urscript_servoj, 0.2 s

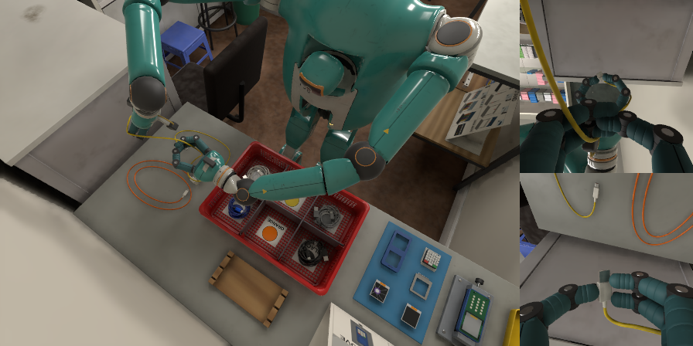R joints 97 62 -91 88 81 -103 29, 499 -371 1006, -5 -55 -83, 96 20 -18, 11, tips 0 -16 129, 12 11 130, -12 12 131. L joints 76 12 -78 50 18 43 -36, 509 -242 1010, 0 -99 14, 100 0 0, 0, tips 0 -1 125, 12 4 128, -12 4 128. Torso joints 487. Base. Camera 707 174 1620, -37 -26 -89, -56 83 -1
servoj([1.6904, 1.0816, -1.5849, 1.5392, 1.4087, -1.7958, 0.5105]) # right
rq_move(233) # right
set_thumb([0.000, -0.016, 0.129]) # right
set_index([0.012, 0.011, 0.130]) # right
set_middle([-0.012, 0.012, 0.131]) # right
servoj([1.3235, 0.2029, -1.3652, 0.8714, 0.3196, 0.7550, -0.6296]) # left
rq_move(255) # left
set_thumb([0.000, -0.001, 0.125]) # left
set_index([0.012, 0.004, 0.128]) # left
set_middle([-0.012, 0.004, 0.128]) # left
set_torso([0.487])
set_base([0.000, 0.000, 0.0000])

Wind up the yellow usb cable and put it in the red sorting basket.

servoj([1.6837, 1.0878, -1.5654, 1.5402, 1.2352, -1.5766, 0.5605]) # right
rq_move(255) # right
set_thumb([0.000, -0.013, 0.127]) # right
set_index([0.012, 0.008, 0.129]) # right
set_middle([-0.012, 0.009, 0.129]) # right
servoj([1.3200, 0.1981, -1.3670, 0.8623, 0.3195, 0.7605, -0.6287]) # left
rq_move(254) # left
set_thumb([0.000, -0.013, 0.115]) # left
set_index([0.012, 0.015, 0.120]) # left
set_middle([-0.012, 0.015, 0.120]) # left
set_torso([0.488])
